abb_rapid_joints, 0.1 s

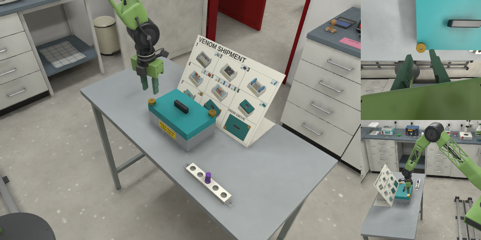R joints -15 45 110 -1 23 149, 799 197 167, 3 0 -100, 73 -69 2, 39. Torso joints 816. Base. Camera 765 -669 818, 12 72 -68, 98 -17 -1
MoveAbsJ [-15.0,45.4,109.8,-0.8,23.2,149.1], vmax, fine, tool0;
g_MoveTo 39.0;
Set_torso [815.6];
Set_base [0.0,0.0,0.0];

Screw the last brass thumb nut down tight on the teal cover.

MoveAbsJ [-15.1,40.5,110.8,-1.1,23.4,149.5], vmax, fine, tool0;
Set_base [0.0,0.1,0.0];
